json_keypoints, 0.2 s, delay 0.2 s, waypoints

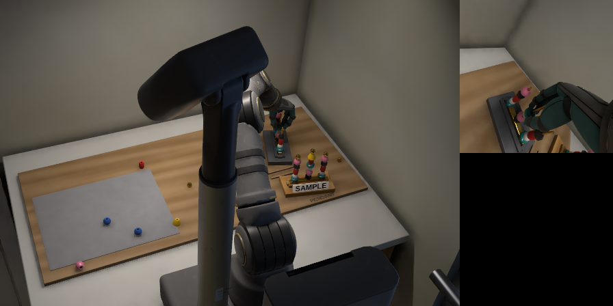R 542 -283 103, 0 0 -100, 12 -99 0, 15, tips 12 25 105, 20 54 106, 6 52 105. Base. Camera -589 386 1160, 68 -31 -67, -38 -92 5
{"arm": {"points": [542.1, -283.0, 223.0, 540.2, -265.6, 103.0, 544.4, -300.2, 103.0], "thumb": [12.2, 25.4, 105.1], "index": [19.9, 53.7, 105.5], "middle": [5.7, 52.0, 105.2]}, "base": [0.0, 0.0, 0.000]}

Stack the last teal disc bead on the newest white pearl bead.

{"arm": {"points": [543.3, -282.4, 281.9, 540.9, -260.1, 162.0, 546.3, -304.3, 161.9], "thumb": [12.0, 19.6, 105.1], "index": [20.0, 59.5, 105.5], "middle": [5.7, 57.8, 105.2]}, "base": [-0.7, 0.0, 0.000]}
